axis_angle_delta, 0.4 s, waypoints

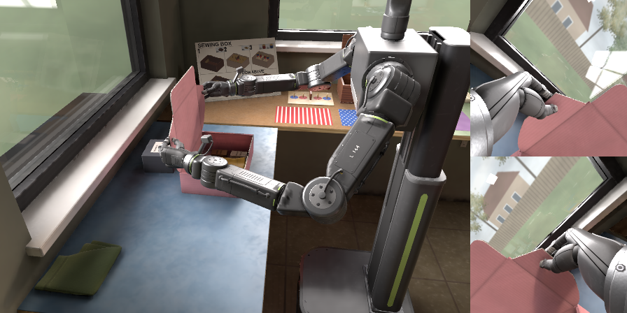R 654 -194 226, 38 92 0, 92 -38 0, 0, tips 13 32 105, 18 44 106, 3 44 106, -11 44 103, -23 47 92. L 652 193 226, 40 -92 0, -92 -40 -1, 1, tips 12 -29 105, 17 -42 105, 4 -44 104, -11 -41 103, -24 -43 92. Base. Camera 295 1093 753, 15 -84 -52, -98 -17 -1

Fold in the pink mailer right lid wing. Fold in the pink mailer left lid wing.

right position: -1.4 0.4 -0.1; rotation: -0.01 0.00 -1.00 10.2; gripper: 0.1; thumb: 0.1 0.7 -0.2; index: 0.0 -0.3 -0.1; middle: 0.1 -0.3 -0.2; ring: 0.0 -0.4 -0.2; little: 0.0 -0.1 -0.1
left position: -1.6 -0.5 0.0; rotation: -0.01 0.00 1.00 10.0; gripper: 0.0; thumb: 0.1 -0.8 -0.3; index: -0.1 0.4 -0.2; middle: 0.0 0.0 0.0; ring: 0.1 0.2 -0.1; little: 0.1 0.1 0.0
base: 0.0 0.0 0.0
